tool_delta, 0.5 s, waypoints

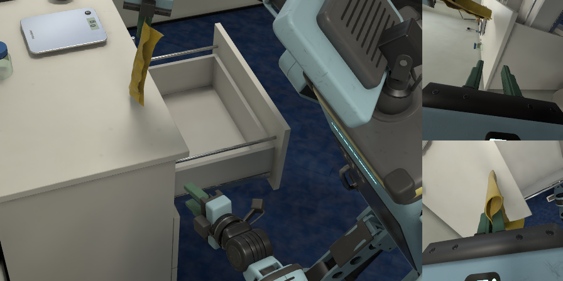R -100 1027 1377, -15 99 0, 99 15 1, 3. L 32 1165 985, -55 21 81, 12 98 -17, 36. Camera 2064, 5 71 70, 100 -6 0

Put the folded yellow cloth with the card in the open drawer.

R590568502502511571497 L500500500500500500500
